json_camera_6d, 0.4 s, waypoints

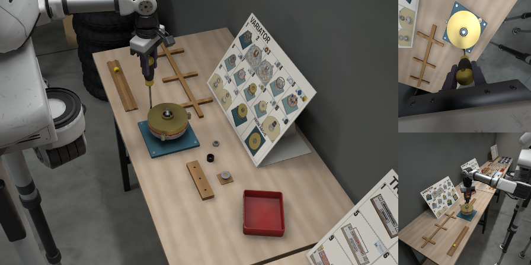R -145 -190 1431, -2 70 72, -48 62 -62, 31. Base. Camera 1982, 3 -70 -72
{"arm": {"position": [-0.145, -0.190, 1.431], "rotation": [0.879, 0.356, -0.316, -0.476, 0.623, -0.621], "gripper": 0.031}, "base": [0.000, 0.000, 0.000]}

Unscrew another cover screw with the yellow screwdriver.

{"arm": {"position": [-0.143, -0.198, 1.424], "rotation": [0.923, 0.293, -0.250, -0.384, 0.655, -0.651], "gripper": 0.000}, "base": [0.000, 0.000, -0.001]}
